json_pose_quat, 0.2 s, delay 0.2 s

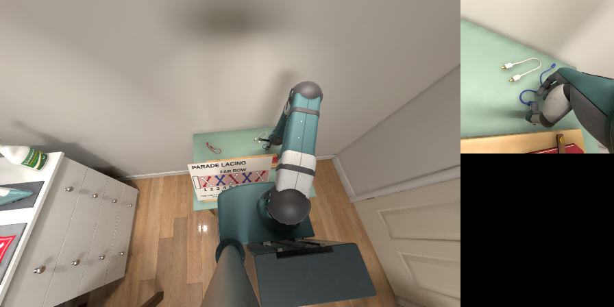R 508 -146 24, -14 16 -98, 86 -46 -20, 10, tips 18 29 107, 17 65 108, 6 44 74. Base. Head -6 63. Camera 3 167 965, 45 -4 -89, -10 -100 0
{"arm": {"position": [0.508, -0.146, 0.024], "rotation": [0.103, -0.855, -0.508, 0.019], "gripper": 0.010, "thumb": [0.018, 0.029, 0.107], "index": [0.017, 0.065, 0.108], "middle": [0.006, 0.044, 0.074]}, "base": [0.000, 0.000, 0.000], "head": [-0.098, 1.101]}

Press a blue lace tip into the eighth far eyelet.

{"arm": {"position": [0.507, -0.136, 0.027], "rotation": [0.244, -0.937, -0.252, -0.013], "thumb": [0.017, 0.029, 0.106]}}
